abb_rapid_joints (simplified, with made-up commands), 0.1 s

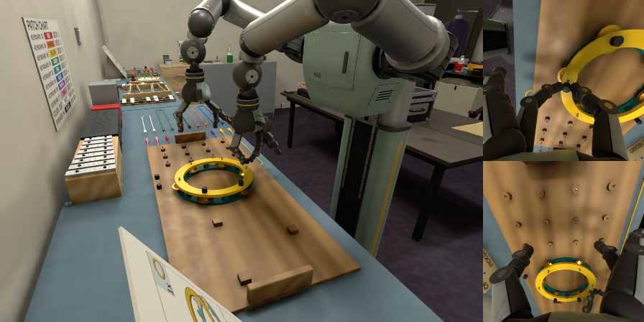R joints 122 35 -121 110 -71 20 -14, 506 -192 937, 0 0 -100, -100 9 0, 100, tips 0 -60 145, 23 100 131, 0 58 147, -23 103 129. L joints 112 15 -109 114 -69 16 13, 428 28 896, -3 0 -100, 100 9 -3, 10, tips 0 20 145, 23 -90 138, 0 -8 146, -23 -96 135. Torso joints 660. Base. Camera 769 685 1239, -39 -81 -43, -90 44 0
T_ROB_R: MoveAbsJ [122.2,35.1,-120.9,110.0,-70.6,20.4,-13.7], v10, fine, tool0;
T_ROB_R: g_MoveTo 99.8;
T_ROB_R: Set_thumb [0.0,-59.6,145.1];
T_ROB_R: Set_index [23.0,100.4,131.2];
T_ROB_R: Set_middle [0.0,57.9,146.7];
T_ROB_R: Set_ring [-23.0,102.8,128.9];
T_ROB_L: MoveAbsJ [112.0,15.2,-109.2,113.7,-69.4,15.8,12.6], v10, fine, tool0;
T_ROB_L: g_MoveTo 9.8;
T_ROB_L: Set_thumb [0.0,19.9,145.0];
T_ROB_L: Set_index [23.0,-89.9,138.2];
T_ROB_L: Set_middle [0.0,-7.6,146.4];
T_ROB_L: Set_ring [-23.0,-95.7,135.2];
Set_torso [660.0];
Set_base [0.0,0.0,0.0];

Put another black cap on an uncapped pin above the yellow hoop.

T_ROB_R: g_MoveTo 100.6;
T_ROB_R: Set_thumb [0.0,-60.0,145.1];
T_ROB_R: Set_index [23.0,103.4,128.2];
T_ROB_R: Set_middle [0.0,58.3,146.7];
T_ROB_R: Set_ring [-23.0,102.7,129.0];
T_ROB_L: MoveAbsJ [111.8,15.3,-109.3,113.7,-69.4,15.7,12.5], v20, fine, tool0;
T_ROB_L: g_MoveTo 0.0;
T_ROB_L: Set_thumb [0.0,16.2,143.8];
T_ROB_L: Set_index [23.0,-90.0,138.1];
T_ROB_L: Set_middle [0.0,-3.8,144.9];
T_ROB_L: Set_ring [-23.0,-95.9,135.0];
